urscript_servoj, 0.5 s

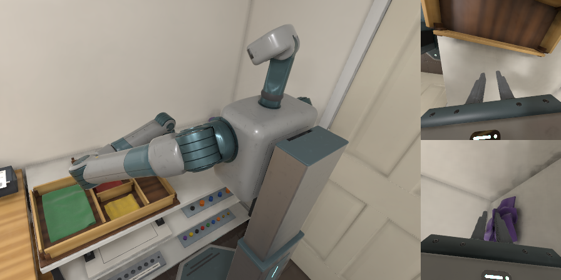R joints 45 55 -80 94 -14 -77 6, 696 -540 57, 73 -61 -32, -41 0 -91, 22. L joints 52 36 -69 130 60 -92 13, 457 80 101, 10 -24 -96, 94 33 1, 30. Torso joints 780. Base. Camera -319 550 855, 62 -56 -56, -60 -79 12
servoj([0.7893, 0.9531, -1.3958, 1.6473, -0.2447, -1.3416, 0.1083]) # right
rq_move(212) # right
servoj([0.9096, 0.6265, -1.1966, 2.2636, 1.0499, -1.5997, 0.2263]) # left
rq_move(195) # left
set_torso([0.780])
set_base([0.000, 0.000, 0.0000])

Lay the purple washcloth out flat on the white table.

servoj([0.7905, 0.9554, -1.3943, 1.6382, -0.2436, -1.3303, 0.1084]) # right
